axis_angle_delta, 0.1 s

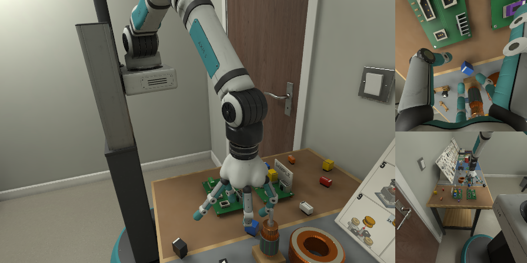R 172 -606 66, 0 0 -100, 24 -97 0, 67, tips 0 -42 147, 113 -36 129, 25 34 146, -24 34 146, -110 -35 132. Base. Camera -44 -975 458, 27 87 -40, 94 -33 -8

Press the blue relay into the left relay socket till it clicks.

position: 0.1 0.0 -0.3; rotation: 0.14 0.01 0.99 0.2; gripper: 6.8; thumb: 0.0 0.0 0.0; index: 0.0 0.0 0.0; middle: 0.0 0.0 0.0; ring: 0.0 0.0 0.0; little: -0.3 -0.1 -0.4
base: 0.0 0.0 0.0
